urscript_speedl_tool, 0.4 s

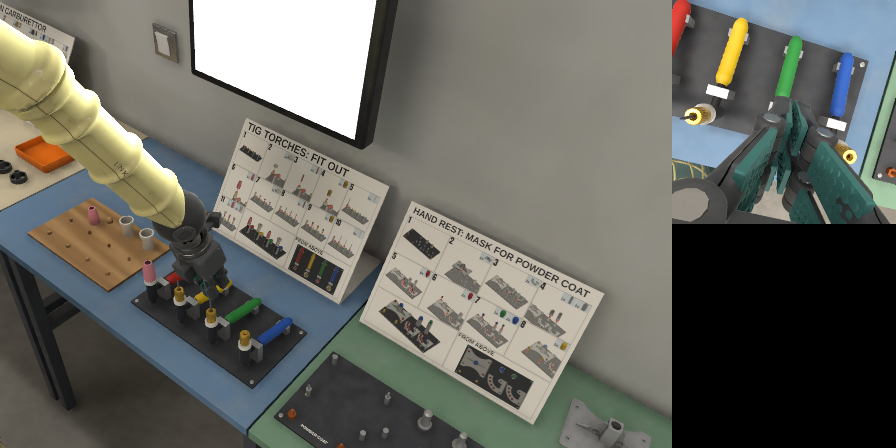R -154 847 791, 18 95 25, 82 0 -58, 2. Base. Camera 1026, 6 64 76, 100 -10 0

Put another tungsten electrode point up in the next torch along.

speedl(in_tool([-0.005, -0.002, 0.014, 0.00, 0.00, 0.00]), a=5)
rq_move(255)
set_base([0.000, 0.000, 0.000])
